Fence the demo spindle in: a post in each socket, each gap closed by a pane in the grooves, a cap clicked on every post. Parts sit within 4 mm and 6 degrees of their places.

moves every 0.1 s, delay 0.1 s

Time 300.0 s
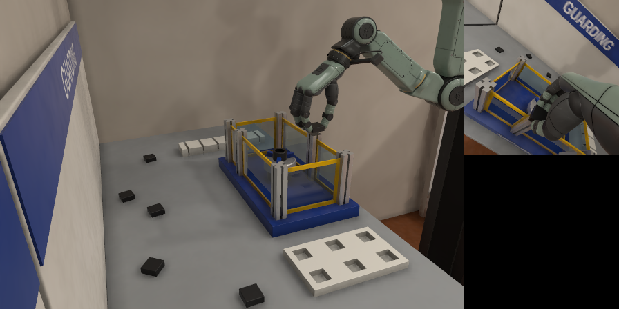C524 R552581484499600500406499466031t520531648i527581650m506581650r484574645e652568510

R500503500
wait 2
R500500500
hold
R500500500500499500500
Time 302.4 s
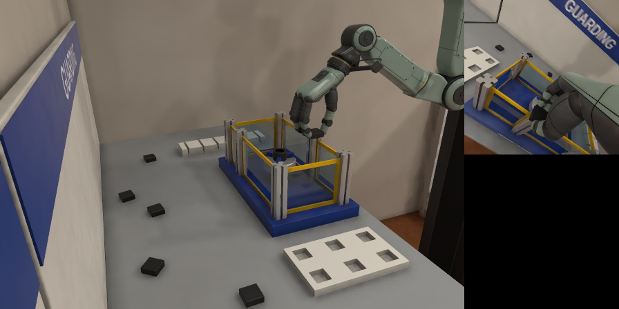C524 R552585484498600499406498466031t520531648i527580650m506581650r484574645e654568511

hold
R501502500
R500503500
R500503500
R500499500
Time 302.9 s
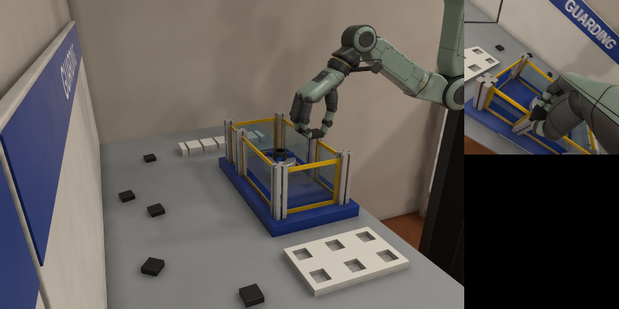C524 R552585484498600499406498466031t520531648i527580650m506581650r484574645e655568511

hold
hold
hold
hold
hold
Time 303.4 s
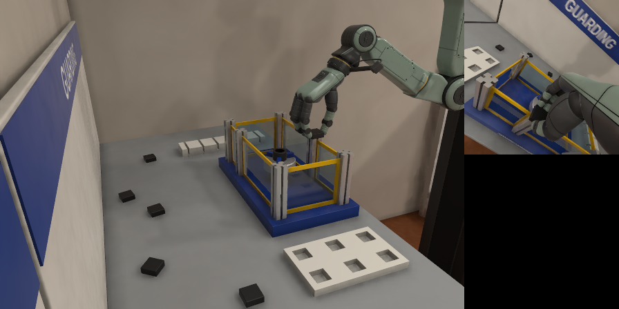C524 R552585484498600499406498466031t520531648i527580650m506581650r484574645e655568511

R500501499
R500503499
R500505500
hold
R500505500500500499500
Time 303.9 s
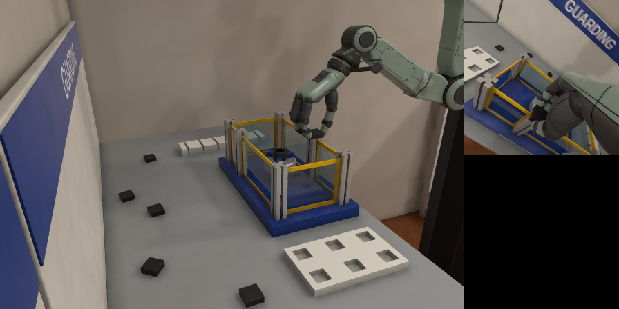C524 R552585484498600499406498466031t519531648i527580650m506581650r484574645e655568511

hold
hold
hold
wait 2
R500504500
